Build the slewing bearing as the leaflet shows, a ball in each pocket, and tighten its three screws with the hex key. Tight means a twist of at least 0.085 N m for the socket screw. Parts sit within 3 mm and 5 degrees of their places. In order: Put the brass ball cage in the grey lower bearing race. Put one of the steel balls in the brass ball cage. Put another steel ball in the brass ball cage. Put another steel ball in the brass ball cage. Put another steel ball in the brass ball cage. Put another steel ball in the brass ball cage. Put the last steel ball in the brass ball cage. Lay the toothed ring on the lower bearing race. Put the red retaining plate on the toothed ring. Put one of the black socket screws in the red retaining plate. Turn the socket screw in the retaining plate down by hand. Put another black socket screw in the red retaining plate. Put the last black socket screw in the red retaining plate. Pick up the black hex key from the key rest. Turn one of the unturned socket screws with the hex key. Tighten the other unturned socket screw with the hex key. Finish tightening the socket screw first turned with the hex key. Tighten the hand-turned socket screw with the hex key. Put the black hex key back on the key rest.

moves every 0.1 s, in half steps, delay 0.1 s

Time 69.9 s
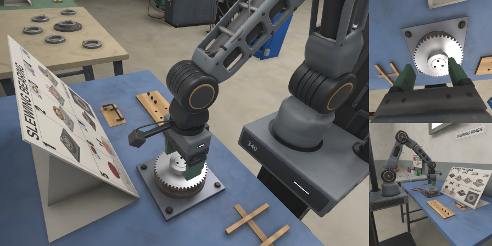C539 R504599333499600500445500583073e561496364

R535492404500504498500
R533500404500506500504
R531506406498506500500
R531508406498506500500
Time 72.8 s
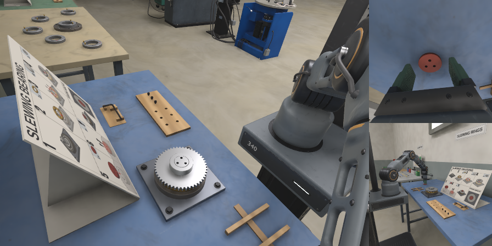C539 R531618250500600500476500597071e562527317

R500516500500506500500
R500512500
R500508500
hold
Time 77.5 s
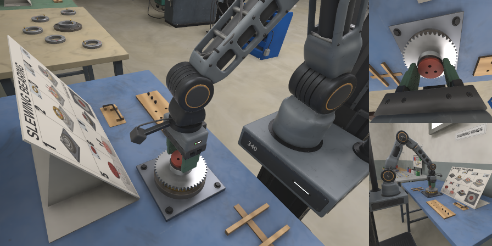C539 R503603341500600500445500584053e560496366

R500500498
R500502496
R498504496
hold
hold
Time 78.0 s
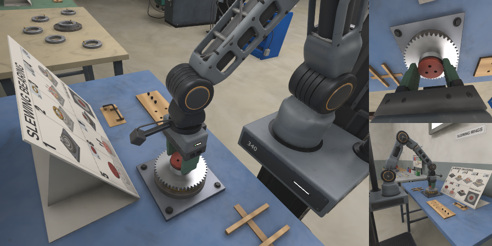C539 R503604340500600500445500584053e560496365

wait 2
R500500500
hold
R500500502
hold
R500502502
hold
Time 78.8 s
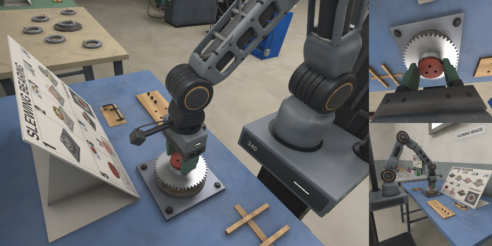C539 R503604340500600500445500584053e559496365

R500502500
R500502500
R500504500
hold
R500500500
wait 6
R500500500500500500514
R500500500500500500508
R500498498
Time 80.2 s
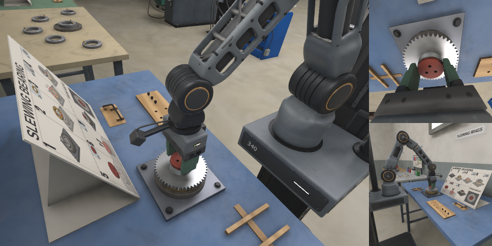C539 R503605340500600500445500584053e559497365

hold
hold
hold
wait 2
R500484500
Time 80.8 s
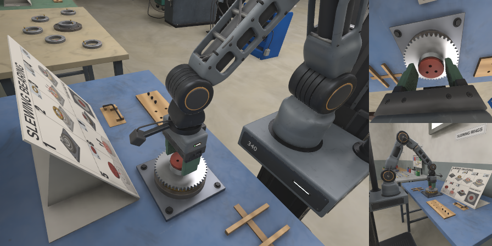C539 R503604340500600500445500584061e559496365

R500470504500500500492
R494466526
R486472553500500500483
R476480580
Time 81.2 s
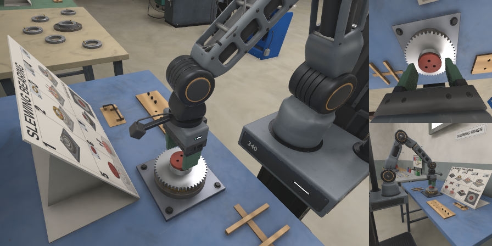C539 R502600342500600500445500584061e562495367

R473486596500498500486
R471494598
R471502596502500500496
R471508594
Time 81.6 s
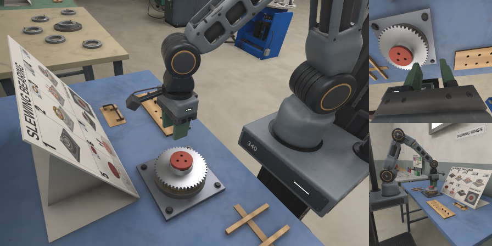C539 R497596360500600499445501583041e563494373

R471510592502500500496
R471514592
R469516592502500500497
R471520592
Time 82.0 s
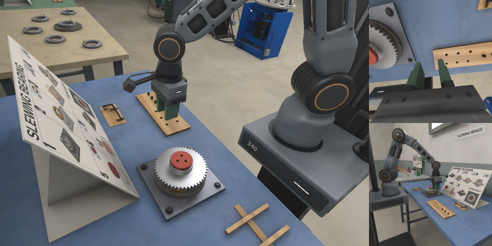C539 R491598380500600500445500583033e558496379

R473524590500500500496
R474526588
R474528586502500502496
R474528584
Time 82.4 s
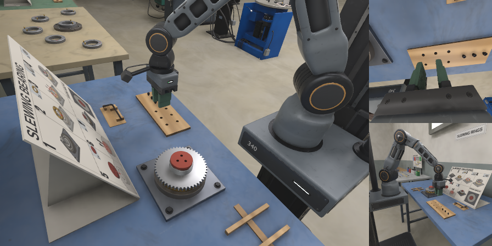C539 R485603399501600499445501583026e550500386

R476528578
R479528567500500500500
R484528553
R489526537
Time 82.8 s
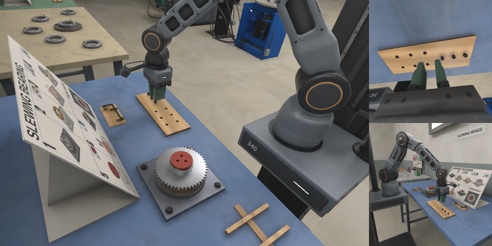C539 R481609415500600500445500583022e544506394

R492524525502500500503
R495518514
R497512508
R500506504
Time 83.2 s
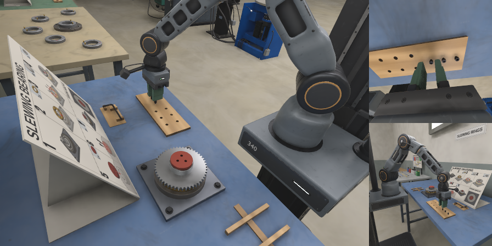C539 R479614421500600500445500583022e540510398

R500504502500500500495
hold
hold
hold
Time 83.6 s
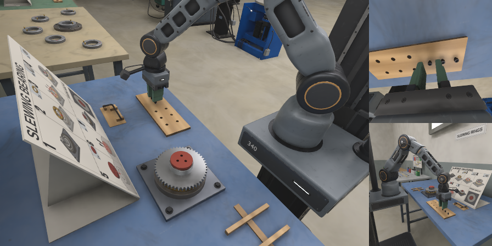C539 R479615422500600500445500583020e539511398

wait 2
R500510498
R500522498500500500497
R500524498500500500507
R500518498
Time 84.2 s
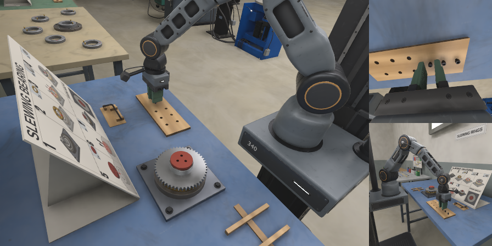C539 R479617421500600500445500583020e538512398

R500510498
hold
hold
R500500500500500500491
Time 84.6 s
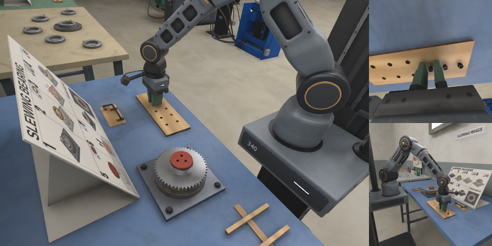C539 R479619421500600500445500583017e537513399

hold
hold
hold
hold
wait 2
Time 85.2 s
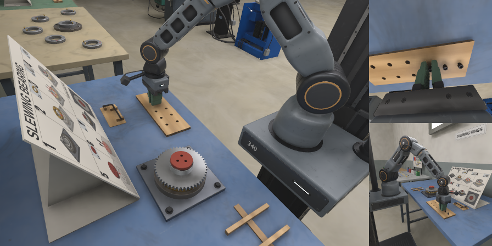C539 R479619421500600500445500583009e537513399

R500498500500500500497
hold
R500500500
hold
R500498500
R500484500
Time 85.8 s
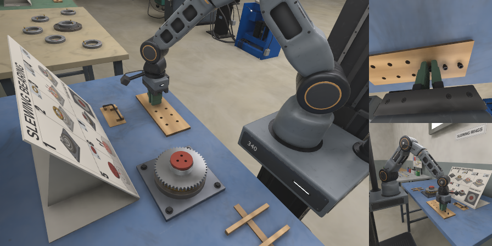C539 R479619421500600500445500583009e537513399

R500468498
R503452488
R508442473
R518442445
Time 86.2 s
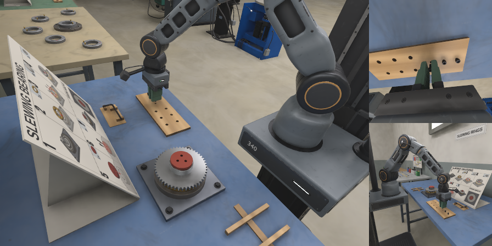C539 R479613420500600500445500583009e540510397

R524450422
R526462412
R526470412
R528478414
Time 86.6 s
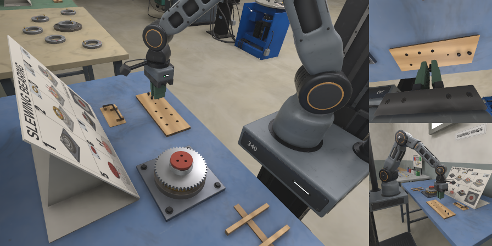C539 R483603406500600501445500583009e549502389

R528482414
R528484412
R529486410
R527486410
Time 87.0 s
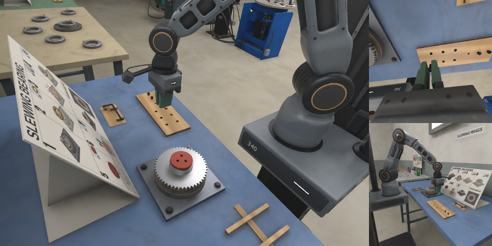C539 R489599388500600501445500583009e556497382

R526486412
R527488410
R527490408
R527494408
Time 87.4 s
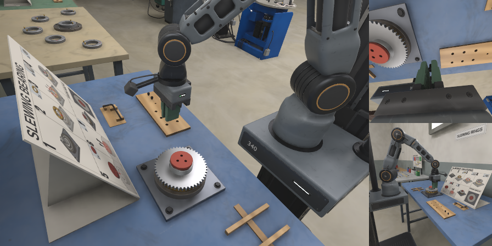C539 R495596369500600501445499583009e562494376

R527496410
R524502418
R521508427
R514512449
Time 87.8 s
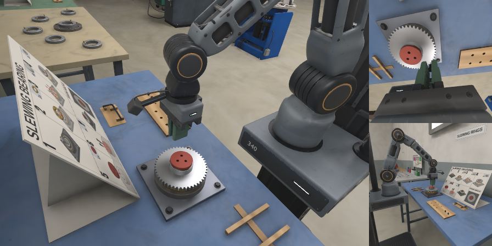C539 R500595351500600501445499583009e565494371

R508514471
R503512488
R500510496
hold
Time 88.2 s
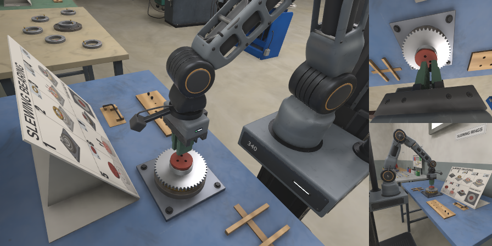C539 R503598343500600501445500583009e564494368

R500504500
hold
hold
hold
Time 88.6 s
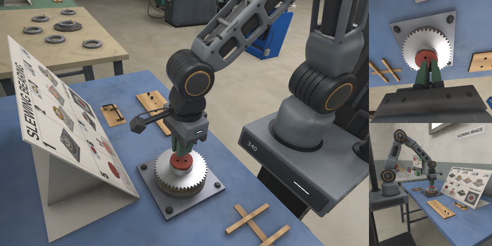C539 R503598343500600500445500583009e563495368

R500504500
R502508500
R502508502
R500506502
hold
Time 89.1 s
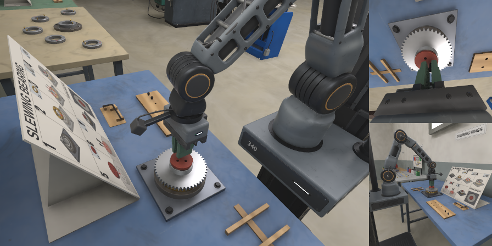C539 R503600343500600500445500583009e562495367

hold
hold
R498500500
hold
R498500500
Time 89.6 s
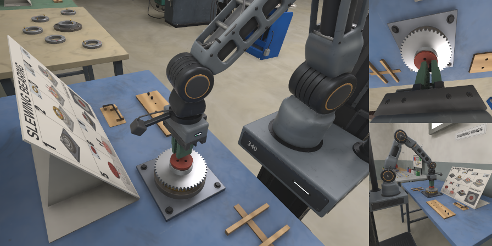C539 R503600343500600500445500583009e562495367

R498500500
hold
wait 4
R502500498
hold
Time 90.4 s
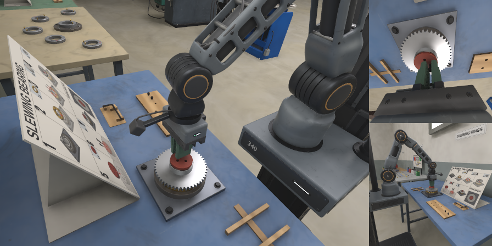C539 R502600343500600500445500583009e562495367

hold
R500502500
hold
R500502500
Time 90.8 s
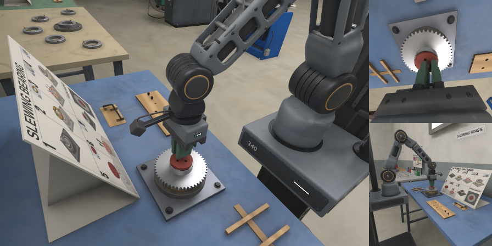C539 R502600343500600500445500583009e562495367

R500502502
R500504502
R500506500
R500506500
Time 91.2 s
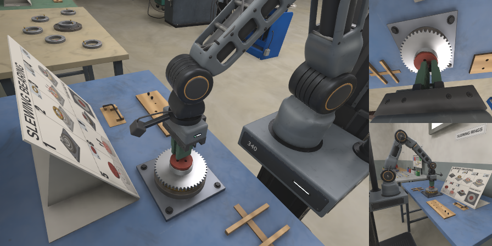C539 R502601343500600500445500583009e561495367

R500506500
hold
R500506500
R500500500
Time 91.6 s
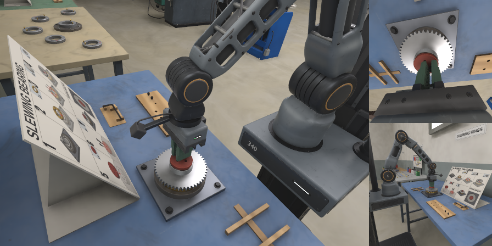C539 R503602343501600500445500583009e561496367

hold
hold
hold
hold
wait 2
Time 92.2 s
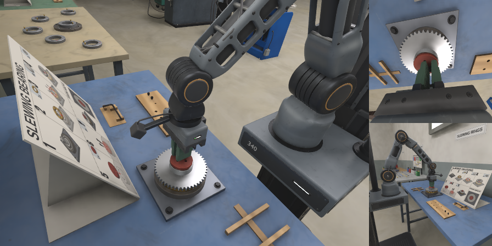C539 R503602343500600500445500583009e561496367

hold
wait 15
R498500500500504500500
R498500500500516500500
R498500500500528500500
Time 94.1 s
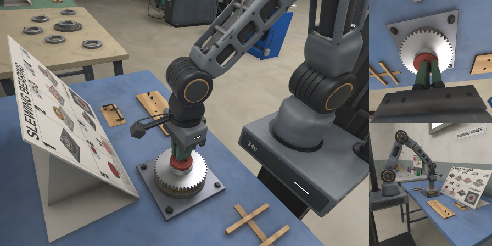C539 R503602343500600500447500585009e561496367

R500500500500532502500
R500500500500532502500
R500500500500532500500
R500500500500532500500
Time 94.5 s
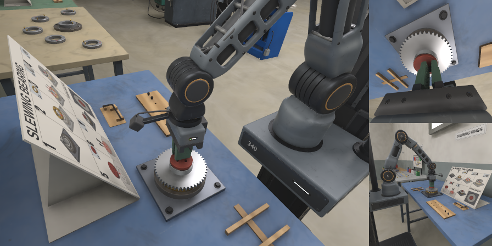C539 R502602343500600500467500594009e561495367

R500500500500532500500
R500500500500532500500
R500500500500532500500
R500500500500532500500
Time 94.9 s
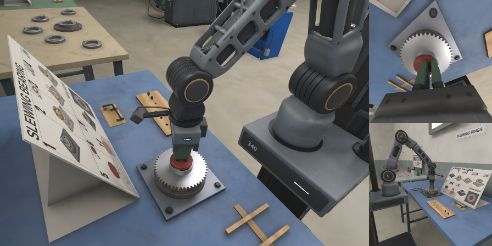C539 R502602343500600500490500600009e561495367

R500500500500532500500
R500500498500532500500
R500500500500532500500
R500500500500532500500
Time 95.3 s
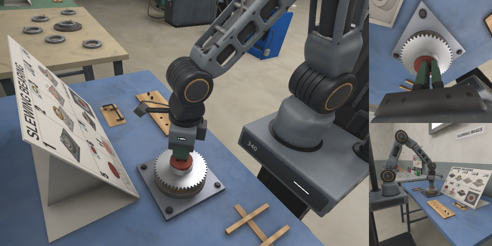C539 R502602343500600500513500599009e561495367

R500500500500532500500
R500500500500532500500
R500500498500530500500
R500500498500526500500
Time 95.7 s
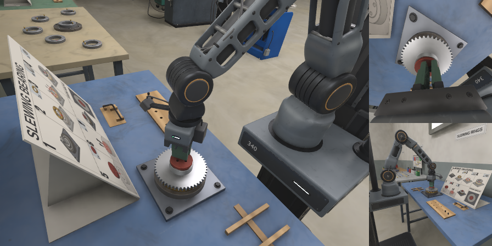C539 R503602343500600500536500593009e561495367

hold
R500500498500504500500
hold
hold
R500500498498512500500
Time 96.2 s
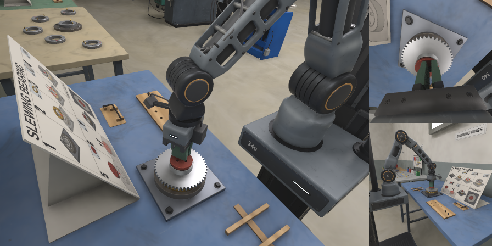C539 R503602344500600501545499589009e561495367

R500500500498542500500
R502500500500566500500
R502500500500578500500
R502500498500580500500
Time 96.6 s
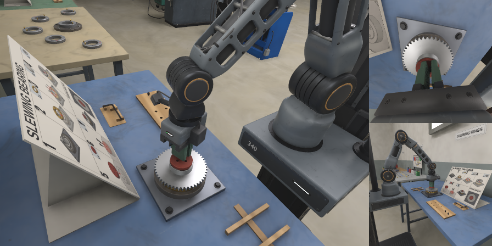C539 R503602344500600500567500575009e561495367

R502500498500580500500
R502500498500580500500
R500500498500580500500
R500500498500580500500
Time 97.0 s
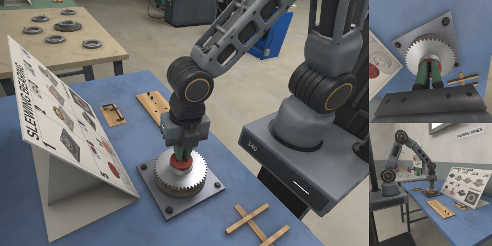C539 R503602344500600500597500526009e561495367

R500500496500580500500
R500500496500580500500
R500500496500580502500
R500500496498568502500
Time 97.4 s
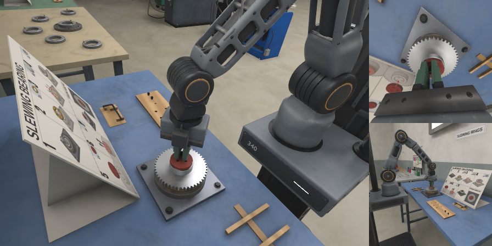C539 R503602344500600501595500468009e561495367

R500500496498538500500
hold
R498500498500500500500
hold
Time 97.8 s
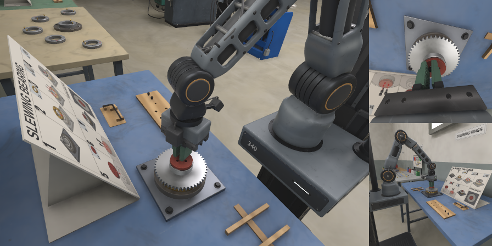C539 R503602344500600500580500440009e561495367

hold
R500500500500500500507
hold
hold
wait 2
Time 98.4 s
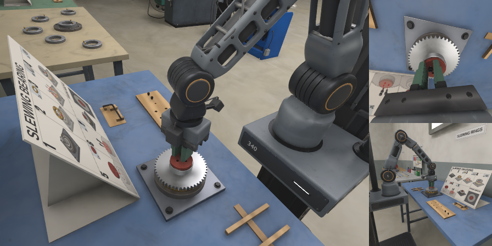C539 R503602344500600500580500440016e561495367

hold
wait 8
R500500500500490500500
R500500500500466500500
R498500498500446500500
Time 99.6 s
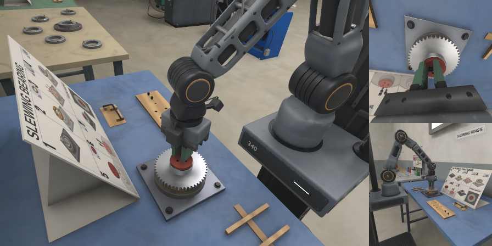C539 R503602344500600500581500442016e561495367

R498500498500438500500
R500500500500436500500
R500500500500436500500
R500500500500436500500
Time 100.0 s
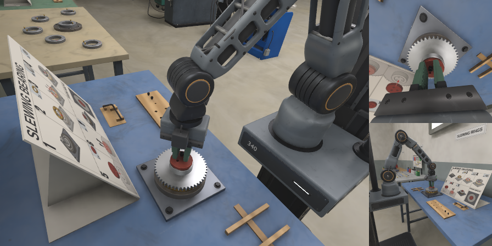C539 R503602343500600500598500480016e561495367

R500500500500436500500
R500500500500436500500
R500500500500436500500
R500500500500436500500
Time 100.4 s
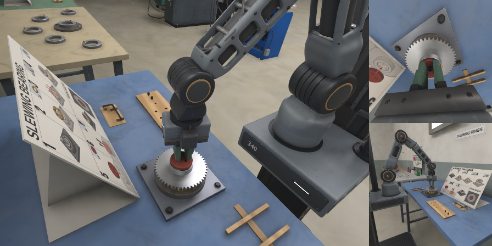C539 R503602343500600500596500526016e561495367

R500500500500436500500
R500500500500436500500
R500500500500436500500
R500500500500436500500
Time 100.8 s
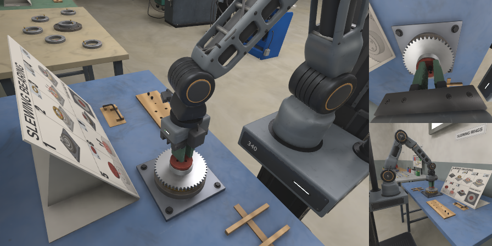C539 R503602343499600500574500567016e561495367

R500500500500438500500
R500500500500436500500
R500500500500436500500
R498500500500436500500
